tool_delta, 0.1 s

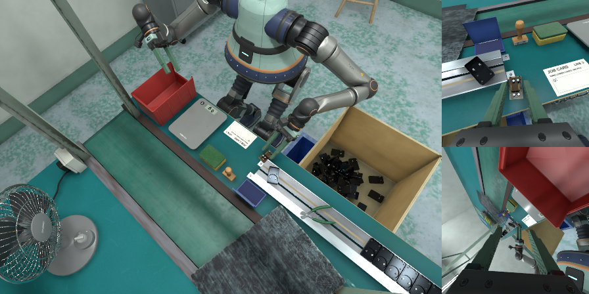R -255 739 716, 42 57 -70, 35 61 71, 58. L 107 933 436, -59 70 -42, -58 0 81, 36. Camera 964, -8 89 45, 100 9 0

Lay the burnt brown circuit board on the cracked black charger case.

R500500500 L498500503
